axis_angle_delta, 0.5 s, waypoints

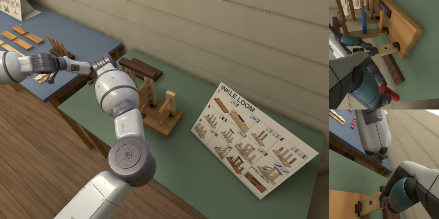R 780 423 928, 33 10 -94, 19 97 17, 0, tips 17 53 152, 25 64 155, 9 56 78. L 716 558 948, 65 58 -49, -60 79 15, 9, tips 22 -36 153, 24 -75 155, 9 -55 79. Base. Camera 526 -345 1637, 36 47 -81, 77 -64 -3

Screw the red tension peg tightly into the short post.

right position: 0.4 0.1 -2.0; rotation: -0.66 0.75 0.07 0.7; thumb: 0.7 2.5 -1.0; index: 0.5 -2.8 -1.3; middle: 0.0 0.0 0.0
left position: -3.1 -8.4 -3.8; rotation: 0.69 -0.31 -0.66 22.3; gripper: 0.0; thumb: 0.1 -1.2 -0.3; index: 0.2 1.2 -0.4; middle: 0.0 0.0 0.0
base: 0.0 0.0 0.0
